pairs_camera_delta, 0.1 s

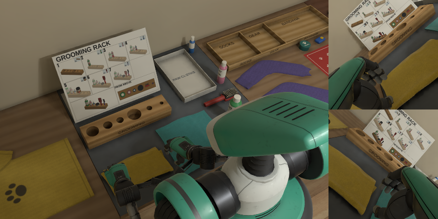R 33 179 1388, -20 48 86, -57 -77 30, 36, tips 15 21 124, 21 72 126, 4 72 126, -13 73 122, -28 75 109. L -154 254 1320, -11 44 89, 35 86 -38, 36, tips 15 -22 124, 21 -72 125, 4 -72 125, -13 -73 122, -27 -74 109. Base. Camera 1272, 3 -63 -77

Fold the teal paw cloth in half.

R: position x=+4 y=-2 z=+2 grip=+1 thumb thumb_x=+0 thumb_y=+0 thumb_z=+0 index index_x=+0 index_y=+0 index_z=+0 middle middle_x=+0 middle_y=+0 middle_z=+0 ring ring_x=+0 ring_y=+0 ring_z=+0 little little_x=+0 little_y=+0 little_z=+0 | L: position x=+4 y=-2 z=+2 rotation rx=-0.5 ry=+0.5 rz=+0.2 grip=-1 thumb thumb_x=+0 thumb_y=+0 thumb_z=+0 index index_x=+0 index_y=+1 index_z=+0 middle middle_x=+0 middle_y=+0 middle_z=+0 ring ring_x=+0 ring_y=+0 ring_z=+0 little little_x=+0 little_y=+0 little_z=+0 | base forward=+0 left=+0 turn_left=+0.0
